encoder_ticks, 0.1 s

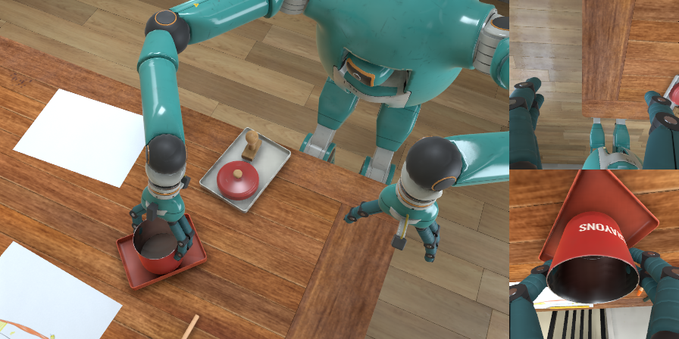R joints 110 63 -73 73 -100 73 130, 710 -266 69, 34 -1 -94, 4 100 0, 88, tips 0 -55 146, 12 49 147, -12 50 147. L joints 134 58 -77 77 -73 103 -39, 580 151 235, 0 0 -100, 0 -100 0, 126, tips 0 75 145, 12 -74 147, -12 -74 147. Torso joints 331. Camera 1010 75 1042, -47 -21 -86, -42 91 1
3300,2767,1220,2883,911,2883,3524,88,0,-55,146,12,49,147,-12,50,147,3577,2706,1171,2924,1213,3219,1605,126,0,75,145,12,-74,147,-12,-74,147,331

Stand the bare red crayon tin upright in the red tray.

3301,2766,1220,2883,911,2886,3524,75,0,-56,146,12,50,147,-12,51,147,3577,2706,1171,2925,1213,3219,1605,126,0,75,145,12,-74,147,-12,-74,147,331
